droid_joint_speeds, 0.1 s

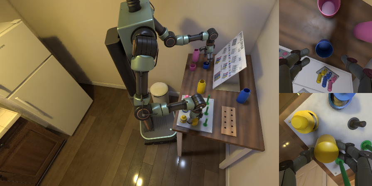R joints -22 25 107 24 -84 -27, 302 -343 65, -1 1 -100, 82 57 0, 43, tips 0 -30 145, 12 31 146, -12 30 146. L joints 27 -4 63 -4 -90 -88, 560 200 104, 0 0 -100, 0 100 0, 70, tips 0 44 146, 12 -43 147, -12 -43 147. Torso joints 940. Base. Camera 111 -768 994, -16 62 -77, 97 -4 -23

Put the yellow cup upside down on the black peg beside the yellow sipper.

[0.00, -0.01, -0.02, -0.01, 0.02, -0.01, 0.77, 0.000, 0.000, 0.000, 0.000, 0.000, 0.000, 0.000, 0.000, 0.000, 0.00, 0.00, 0.01, 0.00, 0.00, 0.00, 0.44, 0.000, 0.000, 0.000, 0.000, 0.000, 0.000, 0.000, 0.000, 0.000, 0.000, 0.000, 0.000, 0.00]
